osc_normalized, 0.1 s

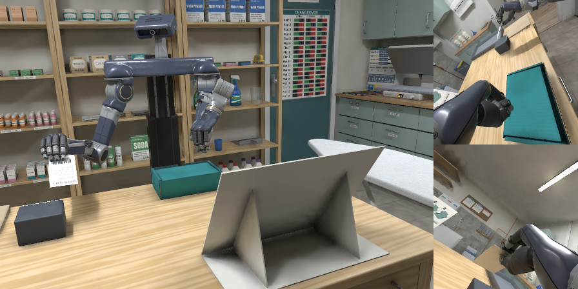R 639 -419 1049, 89 7 -44, 44 4 90, 0, tips 15 41 123, 21 52 125, 4 54 124, -12 51 121, -27 51 109. L 558 49 1012, 0 0 -100, -49 87 0, 0, tips 15 -47 122, 23 -50 126, 5 -49 124, -13 -51 122, -28 -53 109. Base. Camera 1783 -248 1347, -93 27 -25, 29 96 -3

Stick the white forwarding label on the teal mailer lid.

[-0.034, 0.131, -0.003, 0.006, -0.010, -0.004, 1.00, 0.000, 0.000, 0.000, 0.000, 0.000, 0.000, 0.000, 0.000, 0.000, 0.000, 0.000, 0.000, 0.000, 0.000, 0.000, 0.000, 0.000, 0.000, 0.000, 0.000, 0.000, 0.99, 0.000, 0.000, 0.000, 0.000, 0.000, 0.000, 0.000, 0.000, 0.000, 0.000, 0.000, 0.000, 0.000, 0.000, 0.000, 0.000, 0.000, 0.000]
